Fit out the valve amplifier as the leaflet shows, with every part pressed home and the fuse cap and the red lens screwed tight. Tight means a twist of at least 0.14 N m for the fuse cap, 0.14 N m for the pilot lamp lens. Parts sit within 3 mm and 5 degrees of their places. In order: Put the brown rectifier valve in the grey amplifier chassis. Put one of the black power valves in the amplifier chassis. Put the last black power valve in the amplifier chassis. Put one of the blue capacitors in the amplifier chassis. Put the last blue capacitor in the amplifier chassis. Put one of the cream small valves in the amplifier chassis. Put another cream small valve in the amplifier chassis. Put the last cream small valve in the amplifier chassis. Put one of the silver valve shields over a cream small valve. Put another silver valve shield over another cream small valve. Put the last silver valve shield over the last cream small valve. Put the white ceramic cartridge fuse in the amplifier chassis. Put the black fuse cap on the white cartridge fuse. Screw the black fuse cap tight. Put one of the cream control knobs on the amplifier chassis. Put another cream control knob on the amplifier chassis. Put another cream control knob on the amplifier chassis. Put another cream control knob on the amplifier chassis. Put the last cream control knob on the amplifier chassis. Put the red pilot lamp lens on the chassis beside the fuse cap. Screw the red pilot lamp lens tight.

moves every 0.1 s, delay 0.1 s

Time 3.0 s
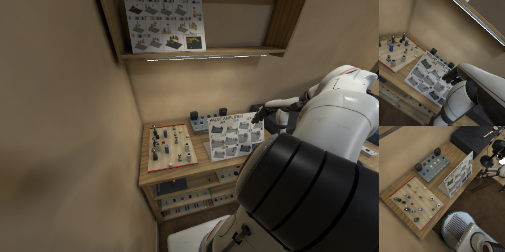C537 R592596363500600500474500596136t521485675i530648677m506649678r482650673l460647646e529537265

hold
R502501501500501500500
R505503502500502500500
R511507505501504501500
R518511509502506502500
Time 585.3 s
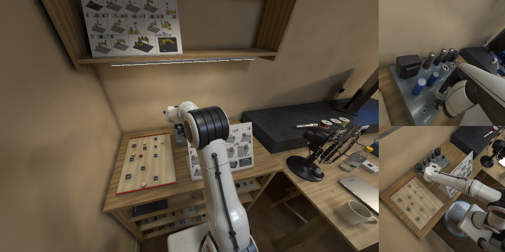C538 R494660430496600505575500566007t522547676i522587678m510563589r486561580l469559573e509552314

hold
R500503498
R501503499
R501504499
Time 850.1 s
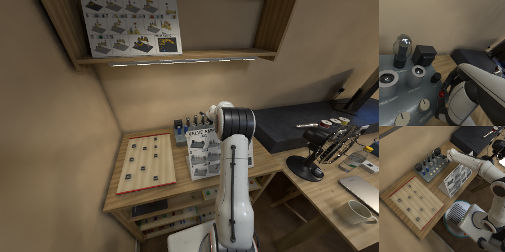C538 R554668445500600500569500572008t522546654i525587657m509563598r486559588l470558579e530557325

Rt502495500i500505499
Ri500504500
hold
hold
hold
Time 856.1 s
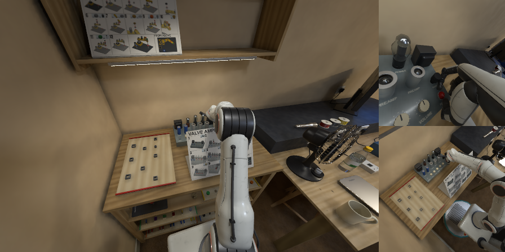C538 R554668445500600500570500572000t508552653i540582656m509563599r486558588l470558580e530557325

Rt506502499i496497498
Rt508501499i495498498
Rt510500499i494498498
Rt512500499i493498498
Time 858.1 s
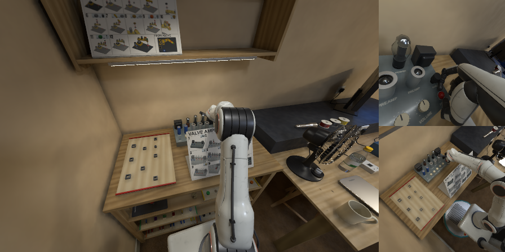C538 R554667445500600500570500572000t509552654i539581656m509563599r486558588l470558580e530557325

Rt507501499i496497498
Rt509500499i494498498
Rt511500498i493498497
Rt512501498i492498497
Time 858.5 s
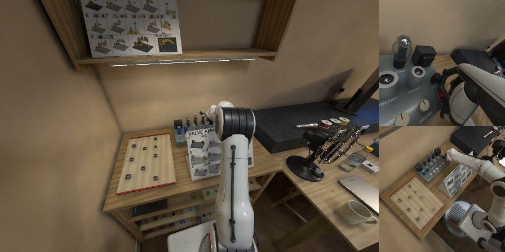C538 R554667445500600500569500572001t510551654i537583657m509563599r486558588l470558580e530557325

Rt512502498i493497498
Rt511504498i495496498
Rt509504498
Rt505498501i498502500
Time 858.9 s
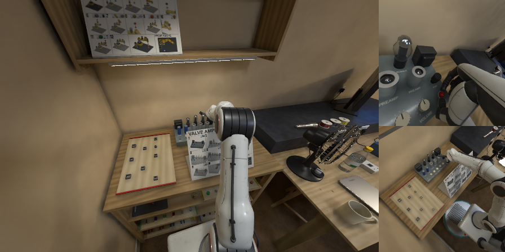C538 R554667445500600500569500572007t521546654i527586657m509563599r486558588l470558580e530557325

Rt503495501i499505500
Rt501495501i499505500
R500499499t495496500i503503500
Rt488500500i511499500
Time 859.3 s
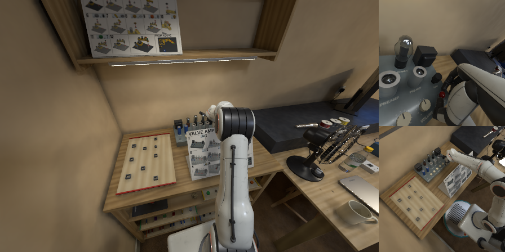C538 R554667445500600500569500572013t526542654i525590657m509563599r486558588l470558580e530557325

Rt483505500i515495500
Rt485508500i513493500
Rt493508499i506493499
Rt501508499i500493498
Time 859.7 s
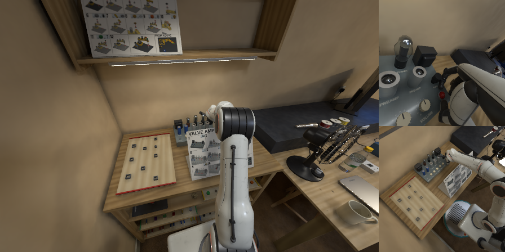C538 R554667445500600500569500572008t509546654i540587657m509563599r486558588l470558580e530557324

Rt505508499i495491498
Rt506505500i495492498
Rt505503499
Rt507501499i497497498
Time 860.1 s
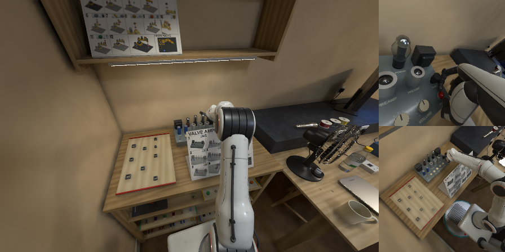C538 R554667445500600500570500572000t509553654i539581656m509563599r486558588l470558580e530557324

Rt509500499i495498498
Rt510500499i493499498
Rt512500498i493499497
Rt513502498i493498498
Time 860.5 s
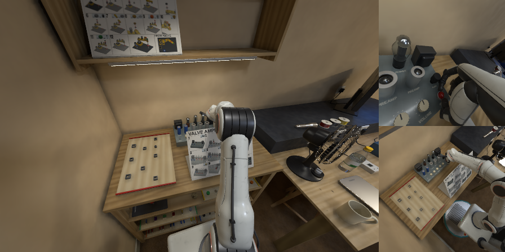C538 R555667445500600500569500572002t512550654i535583657m509563599r486558588l470558580e530557324

Rt512503498i494497498
Rt509504498
Rt505499500i497501500
Rt503496500i498504500
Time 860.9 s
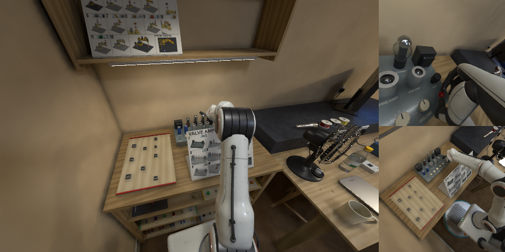C538 R554667445500600500569500572007t523546654i526586657m509563599r486558588l470558580e530557324

Rt503495500i499506500
Rt498495500i501504500
Rt491498500i508501499
Rt484503501i514496500
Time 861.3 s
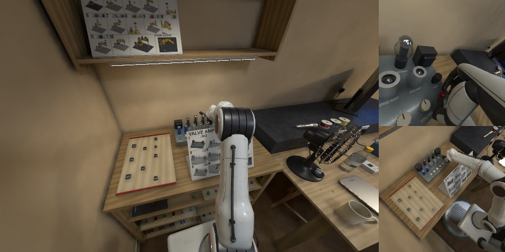C538 R555667444500600500569500572014t526541654i525591657m509563599r486558588l470558580e531557324

Rt483507500i515493500
Rt490508500i509493500
Rt498508499i502493499
Rt504508499i497492498
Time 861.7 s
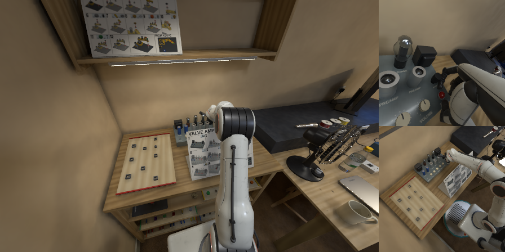C538 R555667445500600500569500572006t507547654i542586657m509563599r486558588l470558580e530557324

Rt506507499i495491498
Rt505504500i495494498
Rt505502499
Rt507501499i495498498
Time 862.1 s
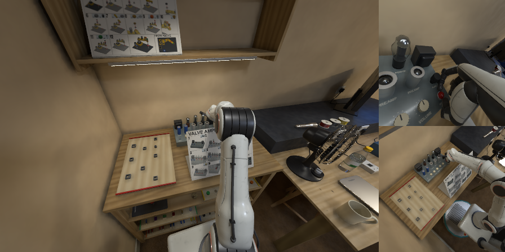C538 R555667445500600500570500572000t509553654i539580656m509563599r486558588l470558580e530557325

Rt509500498i494498497
Rt512500498i493499497
Rt513501498i493498497
Rt512503498i493497498
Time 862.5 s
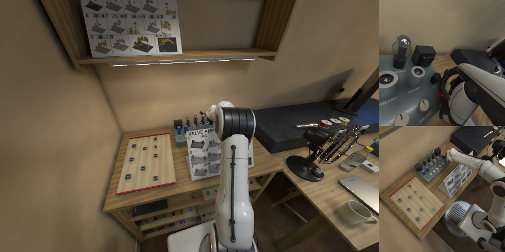C538 R554667445500600500569500572004t513549654i533584656m509563599r486558588l470558580e530557324

Rt510504498
Rt508505498
Rt504497500i498502500
Rt503495500i499505500
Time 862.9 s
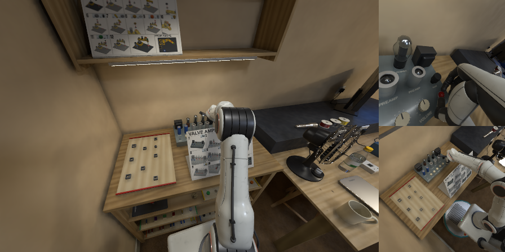C538 R554667445500600500569500572007t524546654i526586656m509563599r486558588l470558580e530557324

Rt500495500i499506500
Rt494497500i505503500
R500498499t487501500i512499500
R500498499t483506500i516494500
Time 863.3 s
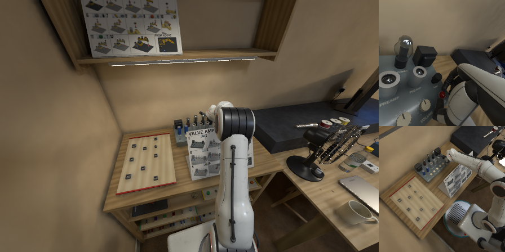C538 R555667444500600500569500572015t524541654i526592656m509563599r486558588l470558580e531557323

Rt486508500i511493500
Rt494508500i504493499
Rt502507500i498492499
Rt506507499i496490498
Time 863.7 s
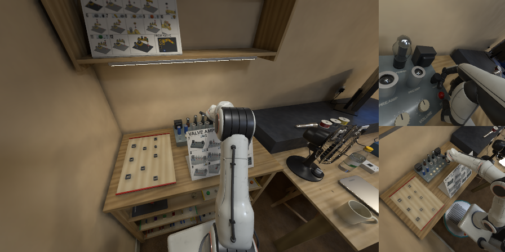C538 R554667445500600500569500572006t507548654i541587657m509563599r486558588l470558580e530557324

Rt506505499i496492498
Rt506503499i497496498
Rt507502499i496498498
Rt508501499i494499498
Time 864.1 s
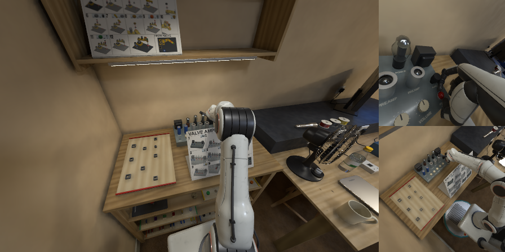C538 R554667445500600500570500572000t509552654i539581656m509563599r486558588l470558580e530557324

Rt510500499i493499498
Rt512501498i493498497
Rt512502498i493497498
Rt512503498i494497498
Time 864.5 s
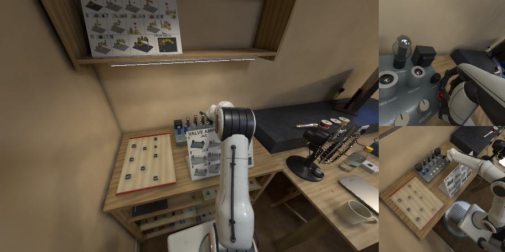C538 R554667445500600500569500572004t513549655i533584657m509563599r486558588l470558580e530557324

Rt509505497
Rt506498500i498502500
Rt503496500i499504500
Rt502494500i499506500
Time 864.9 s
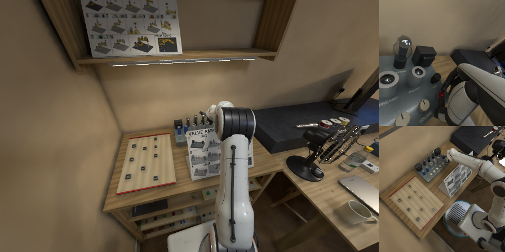C538 R554667445500600500569500572007t524546654i525586656m509563599r486558588l470558580e530557324

Rt496495500i502504500
Rt489499500i509500500
Rt484505500i515495500
Rt484508500i514493500
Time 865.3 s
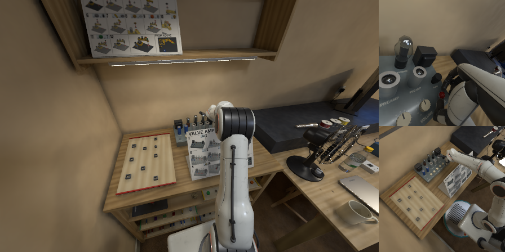C538 R554667445500600500569500572015t522540654i528591657m509563599r486558588l470558580e530557324

Rt491508500i507493500
Rt499507500i500493499
Rt505508499i496491498
Rt506507498i496491497
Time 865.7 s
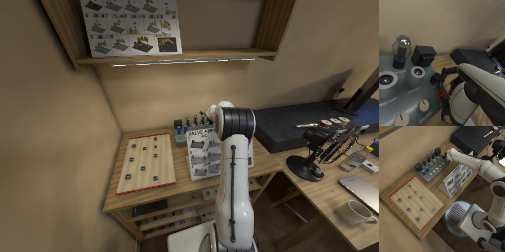C538 R554667445500600500570500572003t507550654i541585657m509563599r486558588l470558580e530557324

Rt505503499i497495498
Ri497497498
Rt506502499i496497498
Rt507502499i496498498
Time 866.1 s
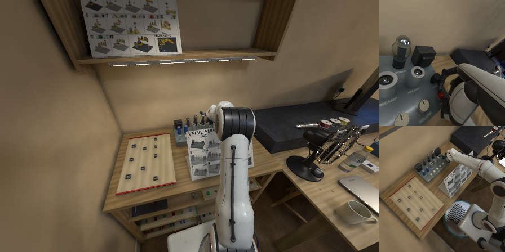C538 R554667445500600500570500572000t509552654i539581656m509563599r486558588l470558580e530557324

Rt508501499i496498498
Rt509502498i496498497
Rt508502498i496497497
Rt507503498i496497498
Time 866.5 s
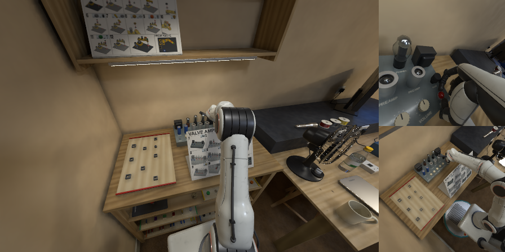C538 R554667445500600500569500572003t513549655i535584657m509563599r486558588l470558580e530557324

hold
Rt503502499i499498499
Rt501497499i501502499
Rt500495500i503505500
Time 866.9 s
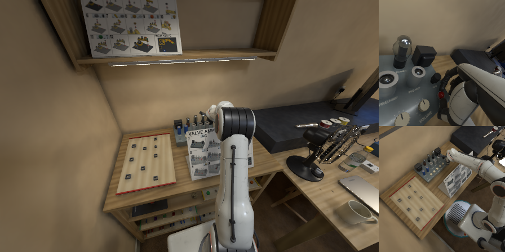C538 R554667445500600500569500572005t515547654i532585656m509563599r486558588l470558580e530557324

Rt500495500i501505500
Rt503496500i498504500
Rt506497500i494502500
Rt508498500i493502500
